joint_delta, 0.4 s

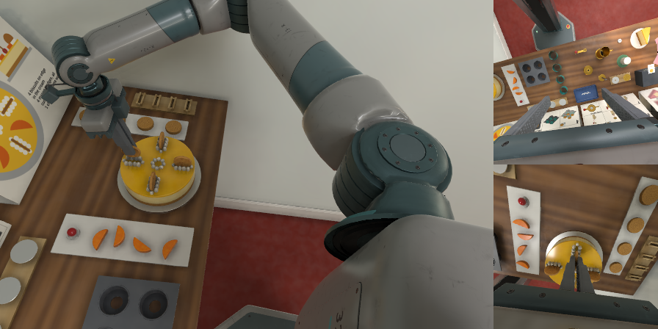R joints 85 62 -100 100 -89 86 29, 528 -433 127, -20 -3 -98, 15 -99 0, 6. L joints 96 43 -62 119 -69 115 -98, 476 215 432, 0 0 -100, 0 100 0, 128. Torso joints 776. Base. Camera 245 -4 801, -1 -56 -83, -98 -17 13

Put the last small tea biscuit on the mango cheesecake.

R476496497491485473497501 B500500500
